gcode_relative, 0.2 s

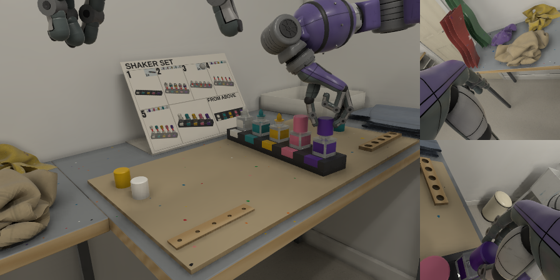R 414 -225 124, 0 -1 -100, -95 -32 0, 28, tips 13 24 124, 24 67 125, 6 67 125, -11 43 56. L 430 330 331, 0 1 -100, -94 -34 0, 96, tips 15 12 123, 21 -106 124, 4 -106 125, -13 -107 122. Base. Camera 260 528 318, 51 -81 -30, -85 -52 -5

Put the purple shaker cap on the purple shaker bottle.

T1 G91 G1 X-0.1 Y0.0 Z0.3 A0.1 B0.3 C-21.7 S12.7
